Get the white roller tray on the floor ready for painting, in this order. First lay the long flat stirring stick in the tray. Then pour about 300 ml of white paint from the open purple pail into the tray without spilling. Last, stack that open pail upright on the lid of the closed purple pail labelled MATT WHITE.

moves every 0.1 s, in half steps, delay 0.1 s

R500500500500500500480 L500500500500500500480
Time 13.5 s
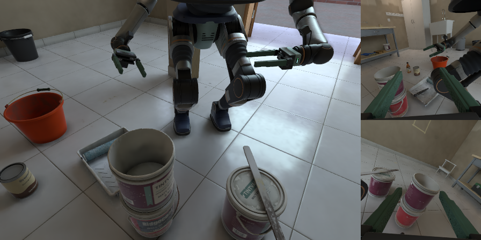C539 R456582423542517411419463455080e469524513 L558564415400506497497503600080e623536484

R504500494499494504500 L499508496499500496500
R512498487497488510500 L495522491496498489500
R528496471494474519500 L492548482490494476500
R542494458490458531500 L490574472485492463500
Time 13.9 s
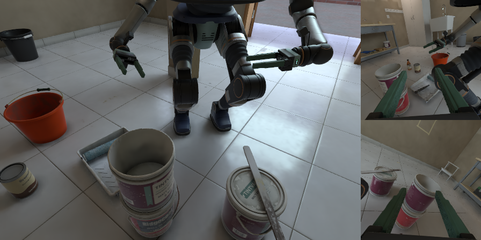C539 R458582421547518414424458450060e468524512 L557568414401512495496505600060e623536484

R551494451487444543500 L491592463477494451500
R558496448484434552500 L494606453466496440500
R557502457481434555500 L502600451458500434500
R551504463477434557500 L508590451451506432500
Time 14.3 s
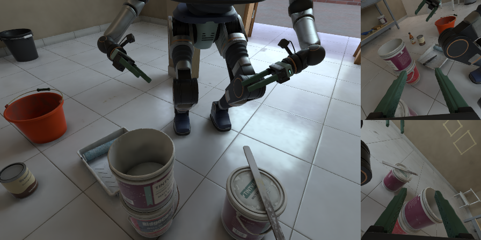C539 R470581410572531438470433432060e456527504 L556589405413547485499527596060e621536480

R541506471476434559500 L513576451447516434500
R531508479474436558500 L511558454447524438500
R521508482473438556500 L513542457447530440500
R514508480470440555500 L512530462449536439500
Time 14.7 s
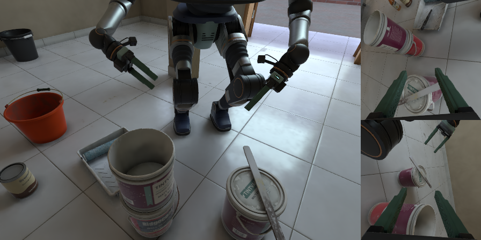C539 R477583405578552465527421445060e442527492 L557603396437572472526554580060e619537476

R507506478466442554500 L511520464453542438500
R500504477464440555500 L512514466456544435500
R497500473464440555500 L517504469460544433500
R496496470461442554500 L521496469463544430500
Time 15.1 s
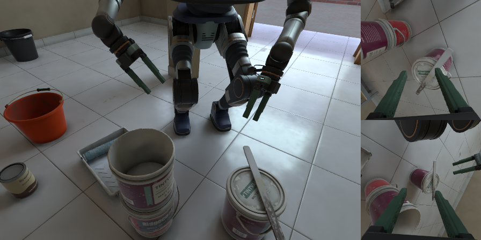C539 R479584399559578482579439495060e433524481 L560608387467584456577551538060e616538472

R499490466458442551500 L526488470468538433500
R502482463458442549500 L527482469473532440500
R507474459456444549500 L526482476478524450500
R514464455453444546500 L518488485486514467500
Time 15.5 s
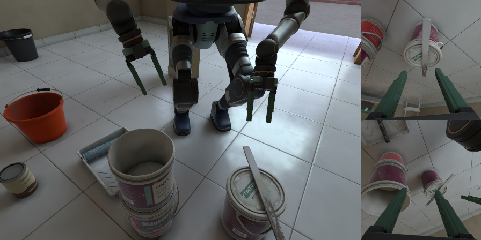C539 R479581392535590476586479547060e427521471 L565605381493582443599512505060e613538469

R526452453449442543500 L509492490492506482500
R539444455449444541500
R546440461449450537500 L500500500499500498500
R550438466453456529500
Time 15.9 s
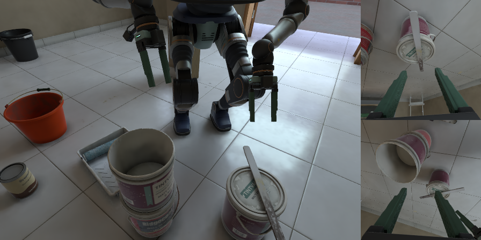C539 R487570382521586453557529577060e426520464 L567604379500579438600500500060e612538469

R543448477465468521500
R531464485477478512500
R516482492487488506500
R506494498494496502500
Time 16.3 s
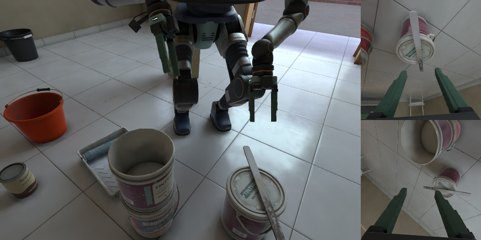C539 R495560377522575438533554577060e427521460 L567604379500579438600500500060e612538469

hold
R500500500
hold
R500506500e504510505 L500506500
R500520500e504524505 L500520500e506518498
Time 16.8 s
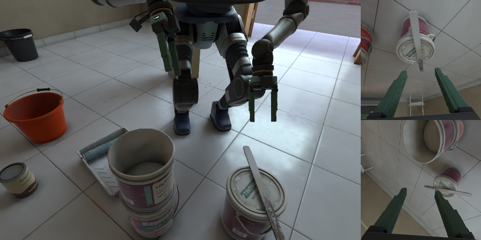C539 R495559377522575437533555577060e427521460 L567604379500579438600500500060e612538469

R500534500e501536502 L500532500e506532498
R500540500e499540498 L502538499e504540499
R500532500e499534498 L500532500e501534502
R499518498e500518500 L500518500e501520502
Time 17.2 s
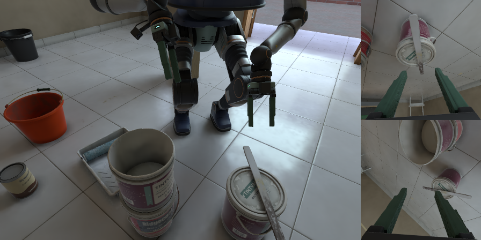C539 R495566377522575437533555577060e428528461 L567610379500579438600500500060e612544468

hold
R500500500
hold
hold
L495510491509500501500
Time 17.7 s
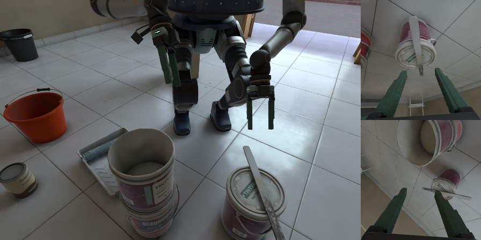C539 R495568377522575437533555577060e428530460 L567613379500579438600500500060e612547468

L492518482515500501500
L492520477517500500500
L493520479517498500500
L495512487513498500500
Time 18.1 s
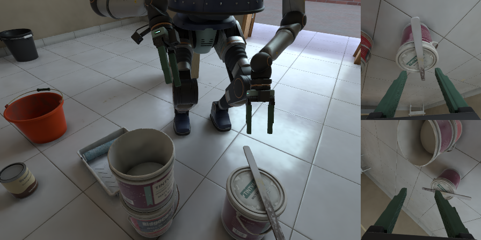C539 R495568377522575437533555577060e428530461 L565616376500584446600500500060e609546462

L497504497
hold
hold
R500502500 L500502500
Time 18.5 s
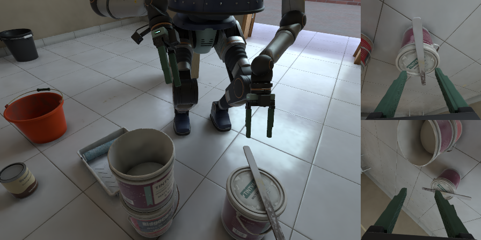C539 R495568377522575437533555577060e428530461 L565617375500587450600500501060e607545458

R500510500e498508501 L500510500e502508499
R500522500e498520501 L500520500e502522499
R498526501e498528501 L500526500e502528499
R500518500e500520500 L500518500e502520499
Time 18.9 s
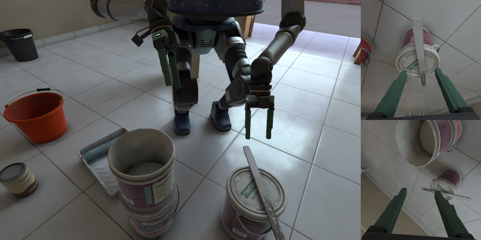C539 R495570377522575437533555577060e428532461 L565620375500587450600500501060e607548458

R500506500
hold
hold
hold
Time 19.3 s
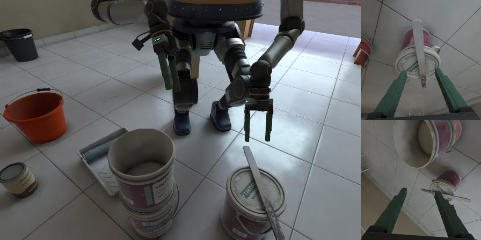C539 R495573377522575437533555577060e427535461 L565622375500587450600500501060e607550458

hold
Le506498494
L499500498e520488478
Le529480467
Le529476462
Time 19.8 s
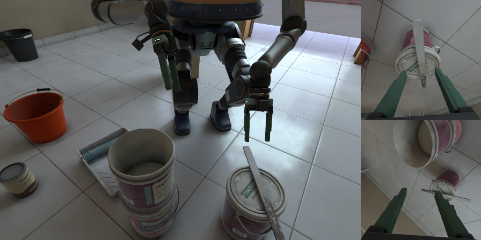C539 R495573377522575437533555577060e427535461 L564622374500587450600500501060e609549456

L500500500500500500500e527474463
Le523472462
Le520470461
L502500499500500500500e516468461
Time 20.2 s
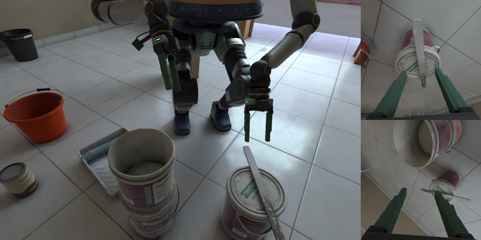C539 R495573377522575437533555577060e427535460 L564622374501587450600500501060e615544448

Le512468462
Le510468461
L500500500e505478473
Le502490489
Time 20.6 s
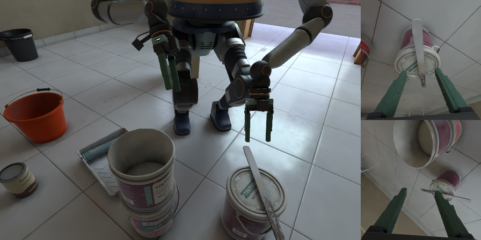C539 R495573377522575437533555577060e428535461 L565622375501587450600500501060e617537439

hold
hold
R500502500 L500502500
R500514500e500516500 L500514500e500514500
R500532500e500534500 L500532500e500532500
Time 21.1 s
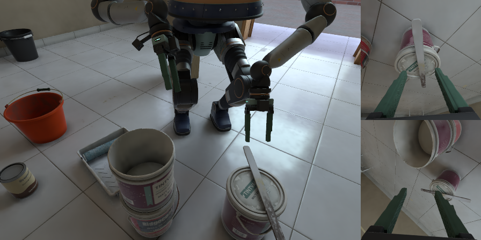C539 R495573377522575437533555577060e427535461 L565622375501587450600500501060e618535438

R500546500e501542502 L500544500e498544501
R500548500e501542504 L500548500e496544501
R500548500e501542504 L498548501e496544501
R502536499e499540498 L500538500e502540499
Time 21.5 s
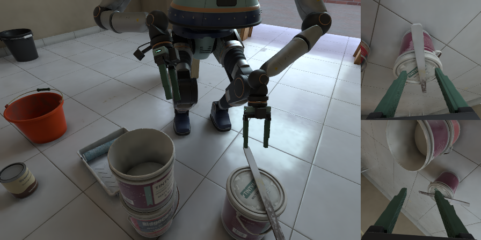C539 R495582377522575437533555577060e428543461 L565631375500587450600500501060e617544438

R502520499e499532496 L500522500e508528497
L502508499
R498500501
hold
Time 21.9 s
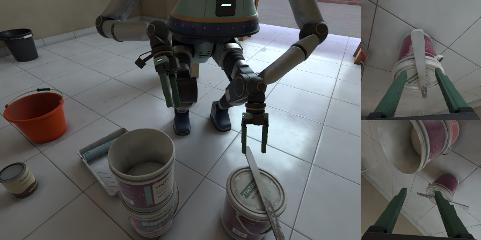C539 R495587377522575437533555577060e428549461 L565637375501587450600500501060e618550438

hold
hold
L501510502
L499520504
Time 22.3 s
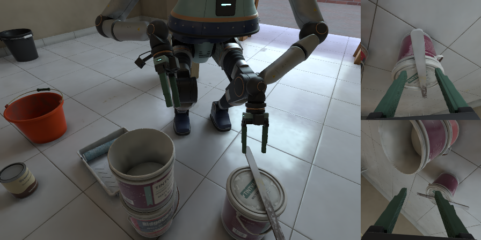C539 R495587377522575437533555577060e428549461 L565637375501587450600500501060e618550438

L501534508
L503544509
L501550510500502500500
L501550508
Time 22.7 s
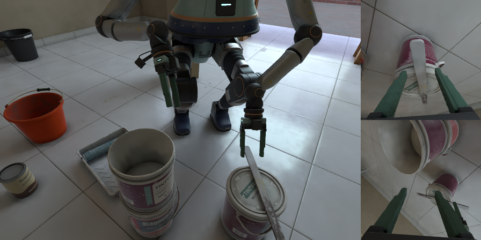C539 R495587377522575437533555577060e428549461 L565645376500587450600500501060e615552439

L500540506
L501530504
L501520502
L502512499
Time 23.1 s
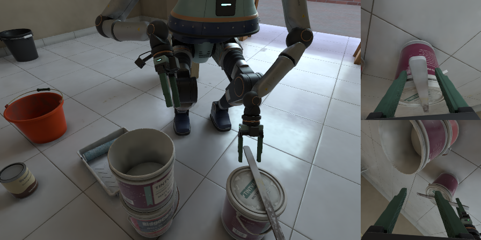C539 R495587377522575437533555577060e428549461 L565653377500587450600500500060e609556441

hold
hold
L500500500500500500460
L500500500500500500460
L500500500500500500460
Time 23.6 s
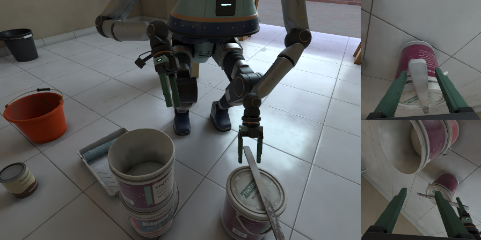C539 R495587377522575437533555577060e428549461 L565654377500587450600500500060e608556442

L500500500500500500460
L500500500500500500460
hold
hold
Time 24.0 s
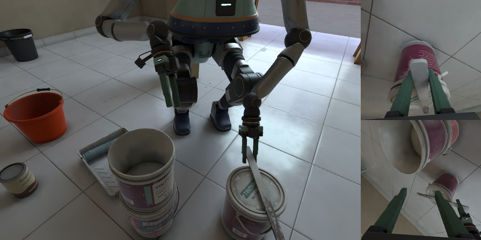C539 R495587377522575437533555577060e428549461 L565654377500587450600500500028e608556442

hold
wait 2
R503500501 L501488502
R506500500499498503500 L499472504
R511498500499496503500 L499450504497504499500e540482493
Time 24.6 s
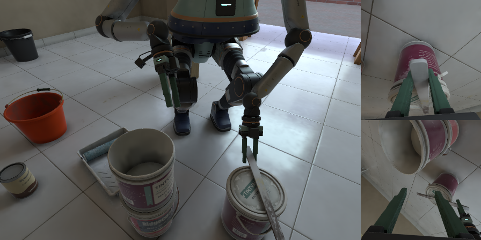C539 R495587377522575437533555577060e428549461 L565653378500587450600500500027e609556442

R514498504499494504500 L500430506496508495500e551474489
R521496505498492505500 L501412508495512491500e556470489
R525494506498490507500 L498400507494518489500e556466489
R529494505499490509500 L498396507492522488500e550462487
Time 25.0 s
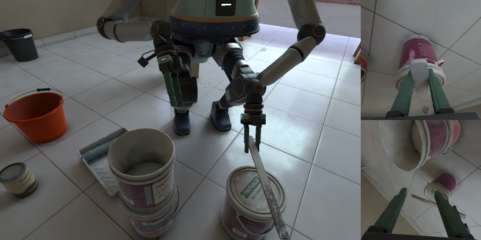C539 R498587378522574437528557577060e429551459 L565638379500585448600497494027e619551440

R534494505497488510500 L500396506491524486500e546458486
R539494508497486510500 L500398506491526486500e542458486
R537494508497484510500 L502408506491526486500e536460488
R539494508497484510500 L507424508490526484500e533462493
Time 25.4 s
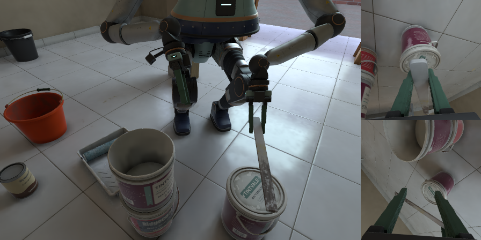C539 R504585379522575437518560578060e434554456 L565618381498582443597488479027e630542437

R539492508497486510500 L512442511490526484500e531466498
R539494510498486511500 L519464512490528484500
R539494510498484511500 L524478515488530483500
R539494508497486510500 L524486515488530483500
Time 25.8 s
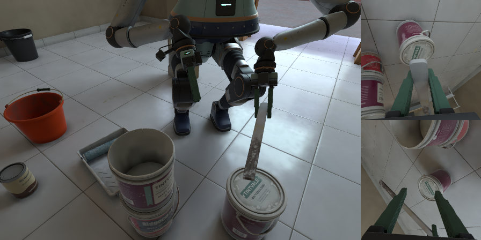C539 R513584381524575438504562578060e439557451 L567603383495578438589475461027e638534437

R539492508497486510500 L526486514490530482500
R539492508498484511500 L526486514490530482500
R539494508498484511500 L525486517488530485500
R539494508497486510500 L527488518488530483500
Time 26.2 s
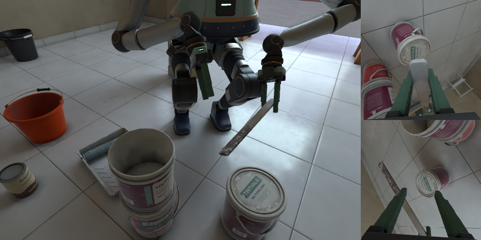C539 R523582383525576440489564576060e445559446 L573599387490573433571458443027e645529441

R534494507497488510500 L527488516490530482500e530468519
R530496507498488507500 L525488517490530482500
R525496506498490507500 L524486515490530484500
R521496505498492505500 L522488516491526486500
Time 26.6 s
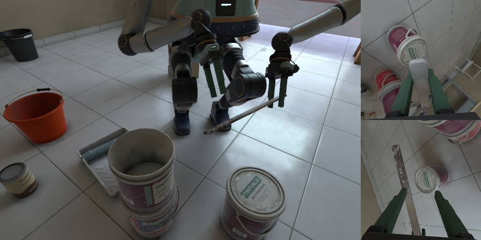C539 R530581384525576440478565573060e452560442 L579597390484570430553446434027e652523446

R516496503499494504500 L520490514492522488500
R511498502 L514494510493516492500
R509500501501498502500 L508496506496510495500
hold
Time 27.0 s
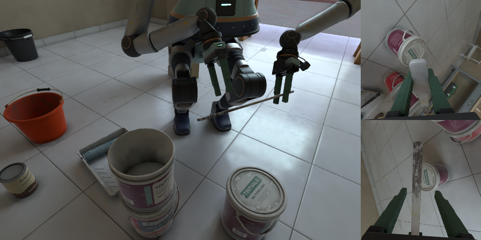C539 R534580385525577441471564571060e455561440 L583594393477567429534437430027e657518452

R500500500500498500500 L502500499499502498500
L500500500
hold
hold
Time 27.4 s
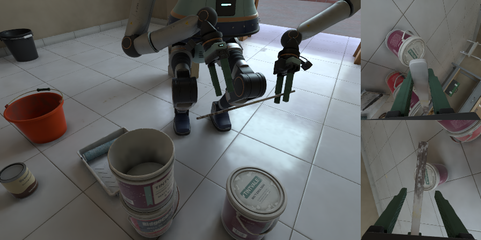C539 R534580385526577441470564571060e455561439 L584594394476566429530436429027e658517453

R501504497
R504508492
R506514487
R509522482
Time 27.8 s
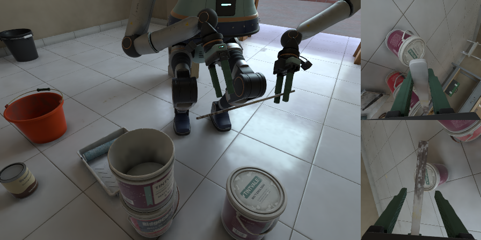C539 R535581384526577441470564571060e456561439 L584594394476567429530436429027e658517453

R509528476
R512532473
R510530475
R508524480
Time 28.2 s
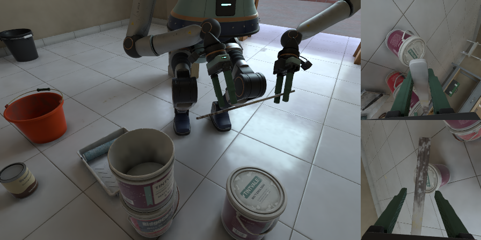C539 R537588379525577441470564571060e457561438 L584594394476567429530436429027e658518453

R506516485
R503510490
R502506495
hold
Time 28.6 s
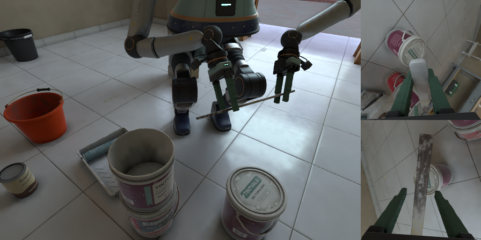C539 R538591376525577441470564571060e458561437 L584594394476567429530436429027e658518453

hold
R500500500498500501460
R500500500498500501460
R500500500500500500460
R500500500500500500460
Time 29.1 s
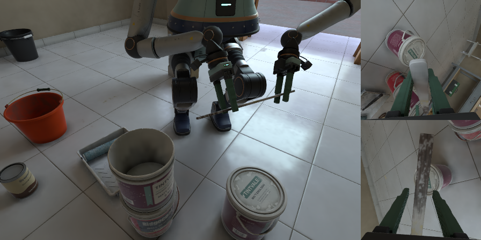C539 R539591376525576441469565570050e459561437 L584594394476567429530436429027e658518453

R500500500500500500463
hold
hold
hold
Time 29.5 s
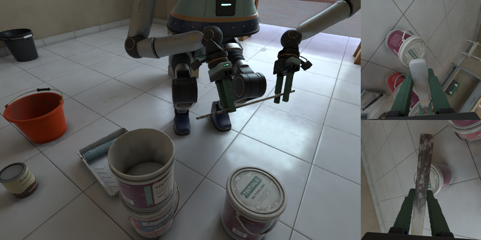C539 R539591376525576441470565570024e459561437 L584594394476567429530436429027e658517453

hold
hold
L500500500500500500533
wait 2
R500498500
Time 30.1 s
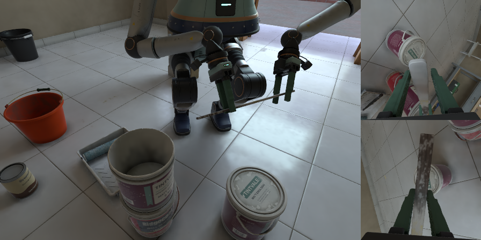C539 R539591376525576441469564570024e459561437 L584594394476567429529436429047e658517453

hold
hold
R492502503502502499500 L501496504
R480504505502506499500 L504490511
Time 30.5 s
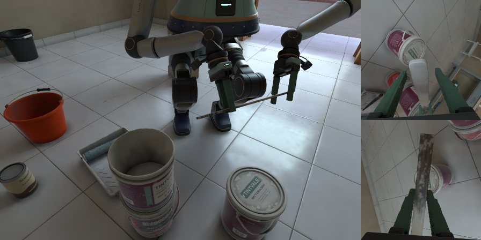C539 R539591376525577441470564570024e459561437 L584594394476567429530436429060e658517453

R460510512504512501500 L508482518501498502500
R436518518509520501500 L516476526504496505500
R419522522511526500500 L524476526508494510500
R404526529513530500500 L531482521512492515500
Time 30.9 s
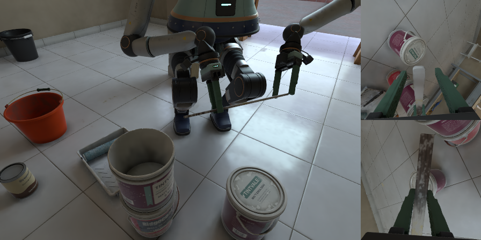C539 R528594379518579442478561576024e454561441 L587590399476568430533438429060e660515457

R397528532515532501500 L533490516515488518500
R396528530515534501500 L535498509518486521500
R392528531515534501500 L535502505519484523500
R393528533513534502500 L537502504521484524500
